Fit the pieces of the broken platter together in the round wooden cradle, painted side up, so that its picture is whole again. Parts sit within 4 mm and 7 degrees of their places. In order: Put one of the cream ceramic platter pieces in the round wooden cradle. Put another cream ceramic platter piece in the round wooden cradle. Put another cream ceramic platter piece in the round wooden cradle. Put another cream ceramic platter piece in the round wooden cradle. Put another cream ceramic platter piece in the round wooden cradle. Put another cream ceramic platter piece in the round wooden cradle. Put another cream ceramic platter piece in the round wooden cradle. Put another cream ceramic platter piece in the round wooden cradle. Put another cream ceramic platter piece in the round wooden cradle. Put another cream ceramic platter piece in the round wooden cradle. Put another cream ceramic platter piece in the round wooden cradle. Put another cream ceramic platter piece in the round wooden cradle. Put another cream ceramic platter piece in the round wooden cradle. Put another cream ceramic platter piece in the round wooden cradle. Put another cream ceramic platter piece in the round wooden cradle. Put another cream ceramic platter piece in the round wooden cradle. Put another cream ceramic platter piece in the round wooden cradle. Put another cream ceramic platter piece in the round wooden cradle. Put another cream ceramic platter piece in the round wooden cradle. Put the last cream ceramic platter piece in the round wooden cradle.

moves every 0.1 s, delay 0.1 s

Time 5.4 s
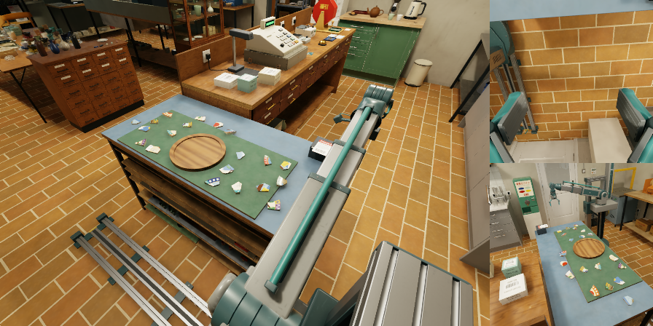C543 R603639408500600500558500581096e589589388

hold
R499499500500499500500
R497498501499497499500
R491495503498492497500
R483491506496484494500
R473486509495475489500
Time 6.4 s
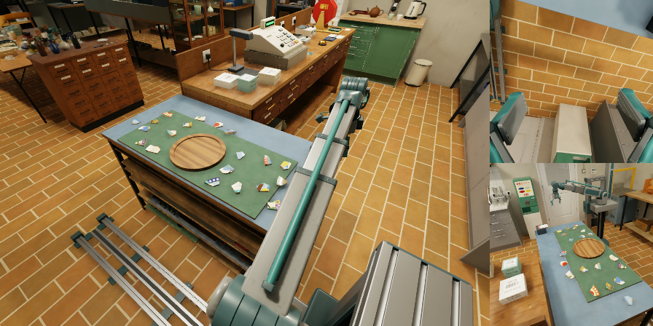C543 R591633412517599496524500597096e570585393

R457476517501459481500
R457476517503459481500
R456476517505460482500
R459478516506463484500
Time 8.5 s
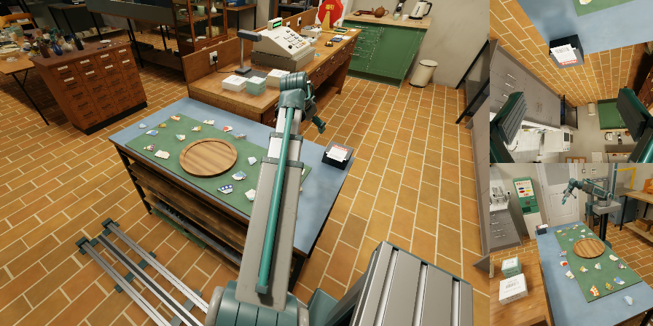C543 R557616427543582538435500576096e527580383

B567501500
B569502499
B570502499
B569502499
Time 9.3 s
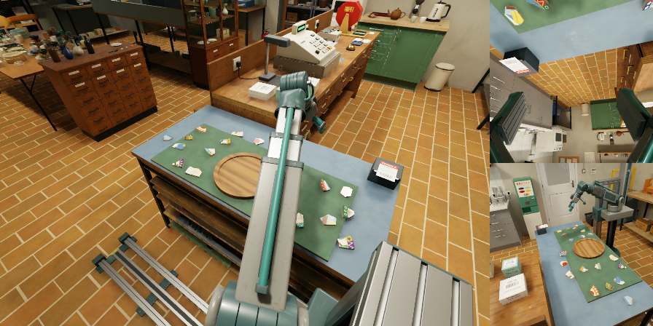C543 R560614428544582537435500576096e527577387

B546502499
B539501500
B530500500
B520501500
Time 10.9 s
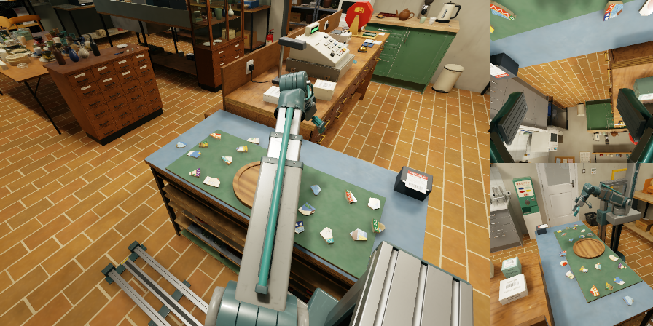C543 R559614428543582538434500575096e529578384

R453494526500489500500
R442493532500487500500
R436492536500485500500
R433491537500484500500
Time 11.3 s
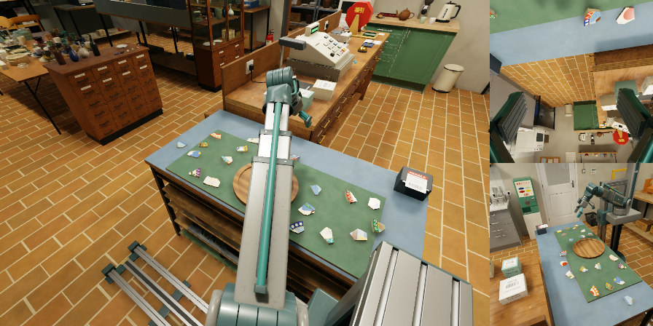C543 R545613436539582542426500568096e520576389

R433491537500484500500
R433491537500484501500
R432492537500484501500
R432492538500484501500
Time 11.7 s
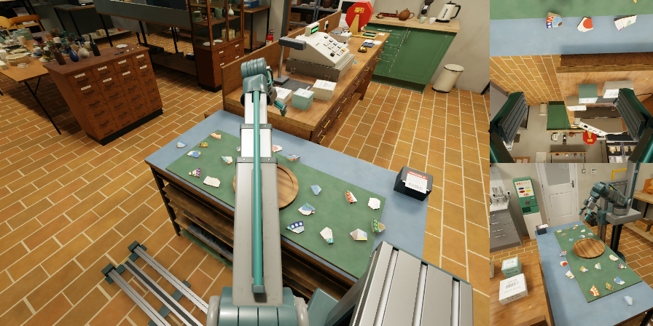C543 R522610448531582548415501553096e505573398

R432492537500484500500
R433491537500484500500
R433492537500484500500
R433492537500484501500
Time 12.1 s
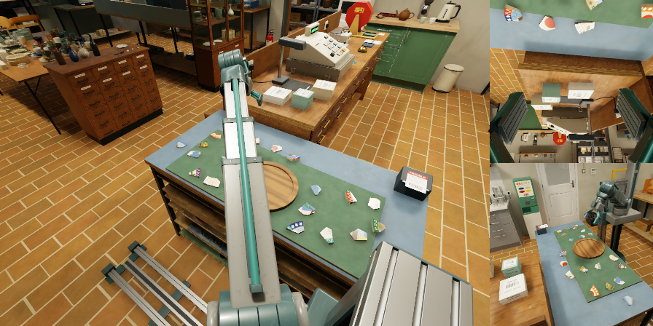C543 R501608461522582553407501537096e491571408

R433492537500484501500
R434491536501485501500
R440492533501486501500
R450493527500489500500
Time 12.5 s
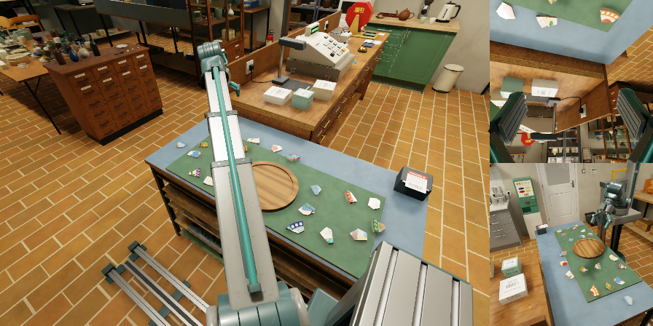C543 R478605473512582556402501520096e476568419

R466495519500492500500
R480497511500495501500
R491499505
hold
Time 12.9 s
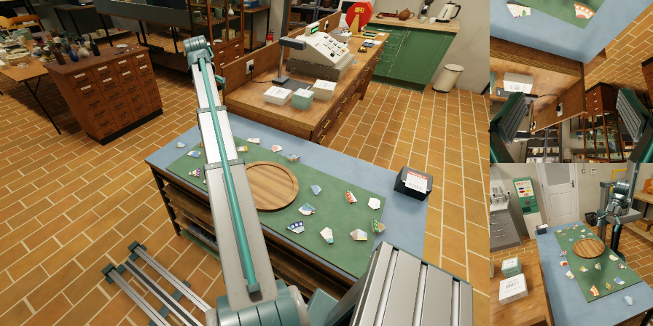C543 R464603481506582557400501509096e467566426

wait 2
R500500500
hold
R500502500
R500504501
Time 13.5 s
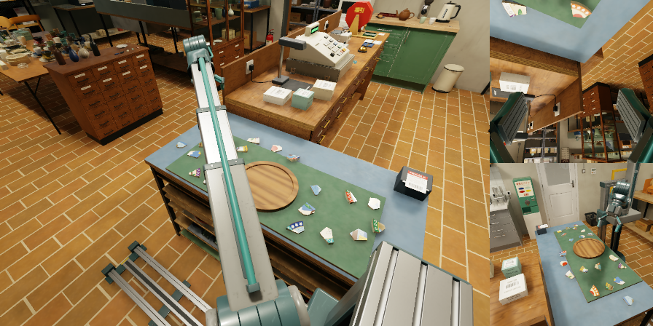C543 R462602481504582557400500508096e465565426

R500510503499502500500
R499519507497505500500
R499528511495507500500
R498534515493510501500
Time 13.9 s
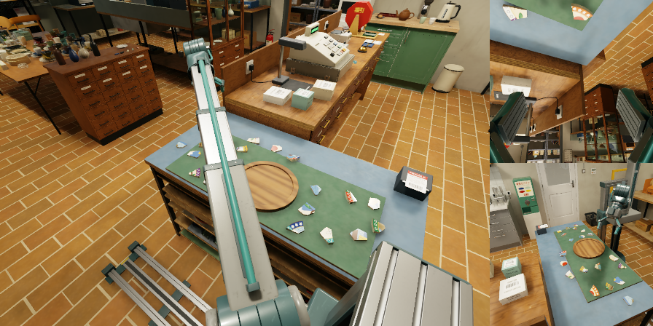C543 R461606482506583555401500511096e465567428

R499537518492511501500
R498539519491512502500
R498540519491512502500
R498540519492512502500
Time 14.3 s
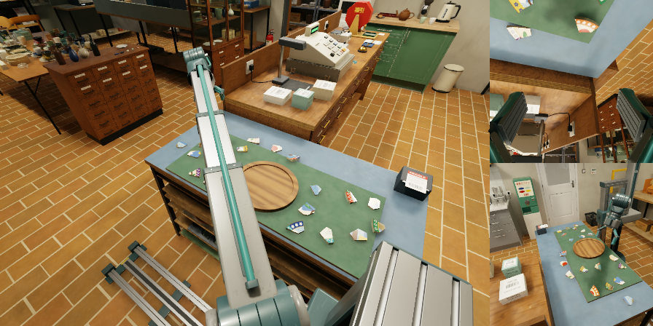C543 R463620489511588546403500524096e463576438

R499540519492512502500
R499540519492512503500
R498540519492512504500
R498539518492512504500
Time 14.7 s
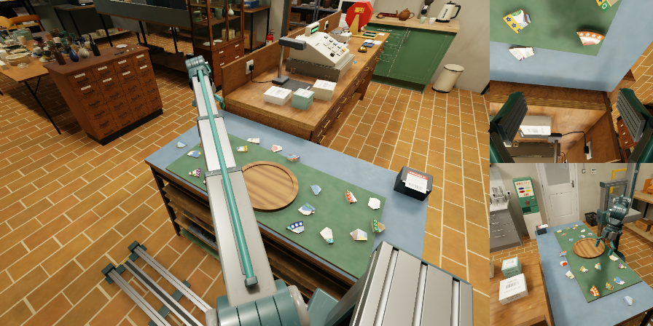C543 R462634495515592535407500538096e460586450

R498540518492512504500
R498539518492512504500
R497540519492512504500
R497539519493512505500
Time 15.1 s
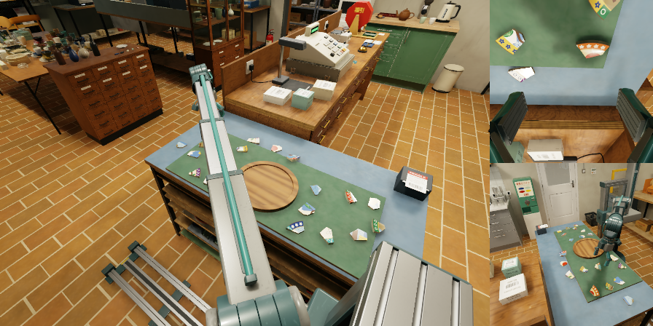C543 R460646501514596525413500550096e458594462

R497540519493512505500
R498540519493512505500
R498540519493512505500
R498540519493512506500
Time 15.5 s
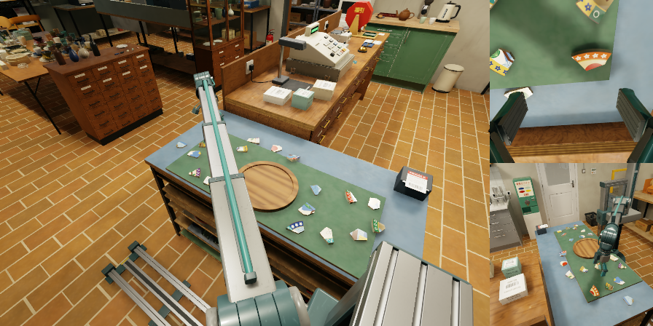C543 R459660507512598515421500562096e458605474

R498540519494512506500
R497539519494512506500
R497539519494512506500
R497539518495511506500
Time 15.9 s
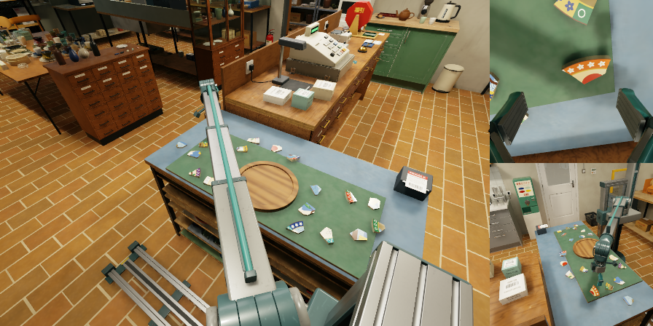C543 R458673514506600506431500572096e459616485

R498537515496509506500
R499533511497507504500
R499524507
R500516503499502501500
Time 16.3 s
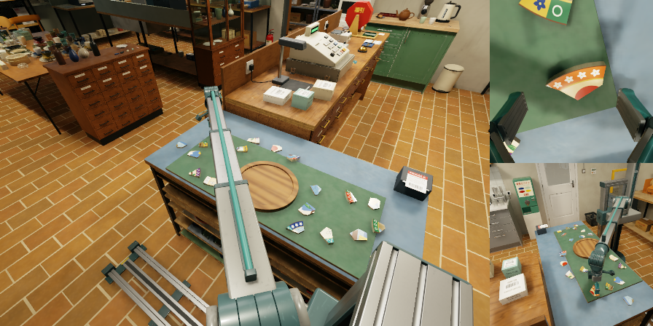C543 R459687519501600500440500580096e464629494

R500508501
hold
hold
hold
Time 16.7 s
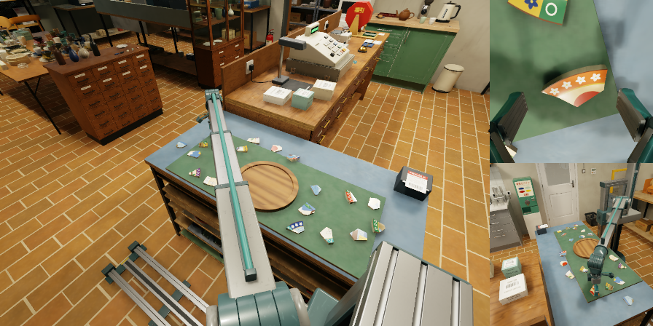C543 R457688519500600500440500580096e462631495

R499504501
R499508501500501500500
R498513501
R499515501500501500490
R499513501
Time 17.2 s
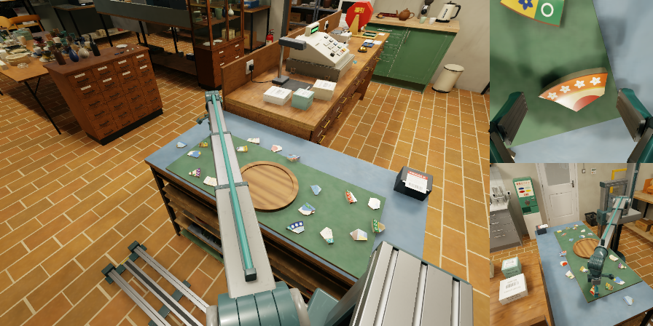C543 R459693520500600500441500581096e464634496

R500510500
R500505500
hold
hold
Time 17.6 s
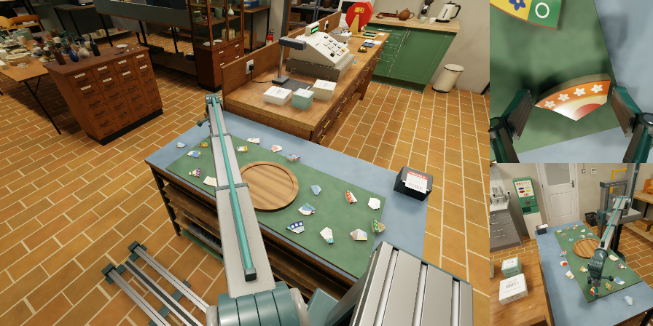C543 R459696520500600500441500581086e464638496

R500500500500500500486
hold
hold
hold
hold
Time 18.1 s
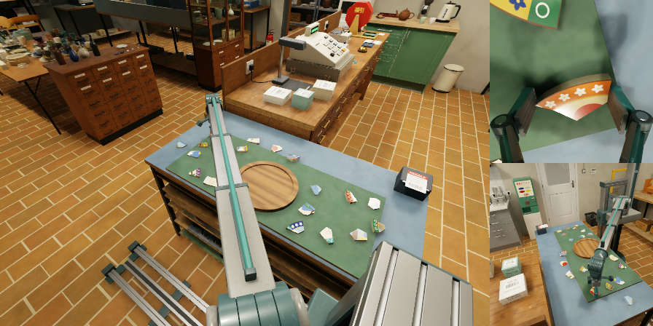C543 R456694520500600500441500581077e461636495

hold
R500500500500500500493
R500500500500500500504
hold
hold
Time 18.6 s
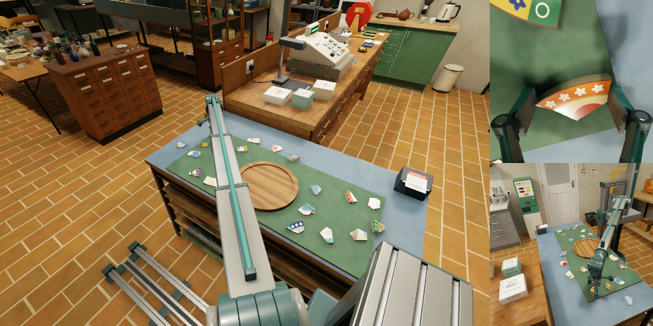C543 R456694520500600500441500581077e461636495

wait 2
R500496500
R500491500
R501481499
R503474498500503500500
R509475493500510500500
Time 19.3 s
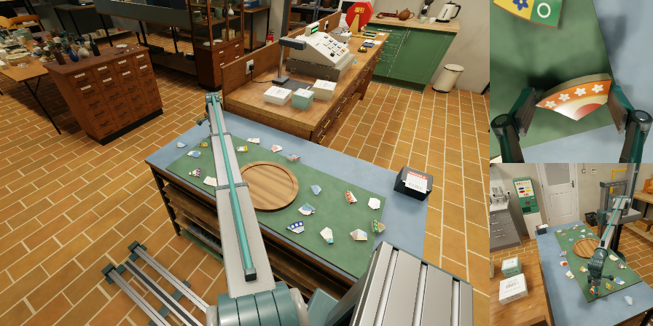C543 R459693520500600500441500581077e464635496

R516481486500518500500
R525489477500529500500
R533495469500539500500
R539498464500545500500
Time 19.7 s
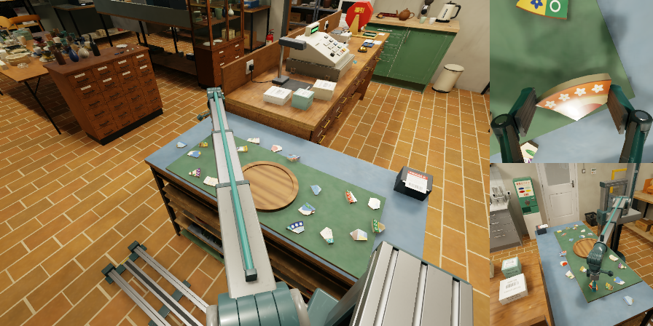C543 R462686517500600500453500588077e468629492

R542500462500548500500
R542500461500549500500
R542500461500550500500
R542500461499550500500
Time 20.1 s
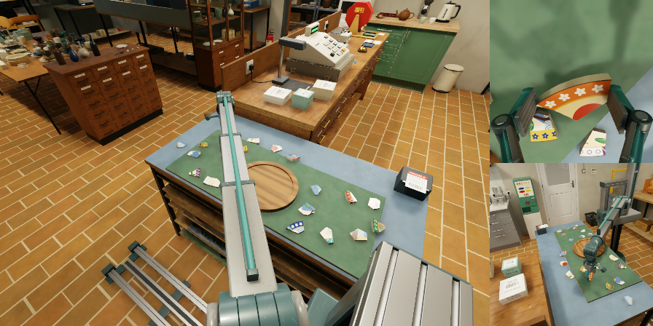C543 R475684503500600500509500600077e478627479

R542500461499550500500
R543500461499550500500
R542500461500551500500
R543500461500551500500
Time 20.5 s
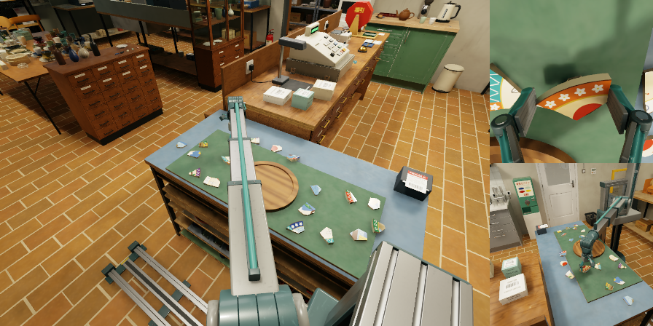C543 R491686491500600500564500577077e493629466

R542500461500550500500
R543500461499550500500
R542499461499550500500
R543499461499550499500
